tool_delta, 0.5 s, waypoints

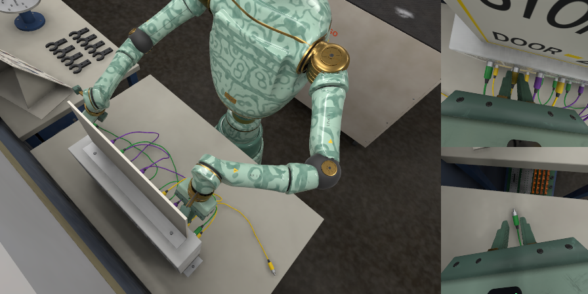R -431 931 622, -39 90 18, 40 -1 92, 24. L -30 805 208, -28 90 -32, -74 0 67, 13. Base. Camera 982, 8 87 49, 100 -9 0

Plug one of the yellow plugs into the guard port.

R498501516500499501500 L500500492500500500518 B500500500
